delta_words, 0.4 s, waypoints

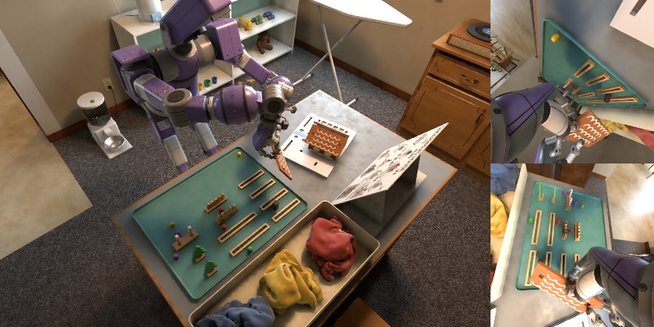R 100 786 726, 54 84 9, -83 54 -14, 2, tips 16 38 124, 24 55 126, 7 55 125, -10 43 56. L 104 813 805, 19 1 -98, 80 -58 15, 1, tips 15 -39 124, 21 -55 126, 7 -55 125, -10 -40 59. Base. Camera 1816, 0 76 65, 100 1 0

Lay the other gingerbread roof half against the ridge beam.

R right 0 open 5t500497500i500503500m500503500r500500500 L right 0 tipaway 0 close 1t504469485i499516492m498515492r500498496 B500500500
